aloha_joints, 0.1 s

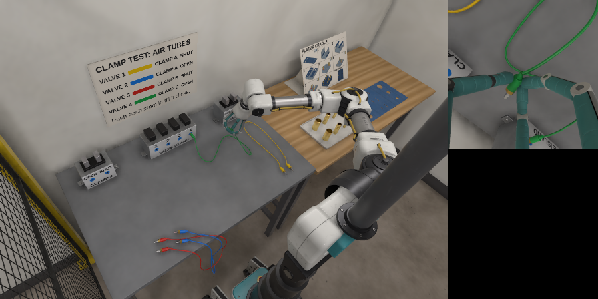R joints 77 49 -88 108 69 -73 -50, 634 -189 950, 25 10 -96, -36 93 0, 6, tips 0 -21 198, 3 1 199, -4 1 200. Torso joints 429. Base. Camera -48 444 1955, 47 -42 -78, -59 -81 8
[1.351, 0.848, -1.537, 1.880, 1.206, -1.277, -0.869, 0.04, 0.000, -0.021, 0.198, 0.003, 0.001, 0.199, -0.004, 0.001, 0.200, 0.429, 0.000, 0.000, 0.000]

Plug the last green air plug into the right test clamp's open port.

[1.335, 0.852, -1.523, 1.777, 1.161, -1.298, -0.690, 0.07, 0.000, -0.012, 0.196, -0.011, -0.006, 0.192, 0.013, -0.007, 0.192, 0.429, 0.000, 0.000, 0.000]
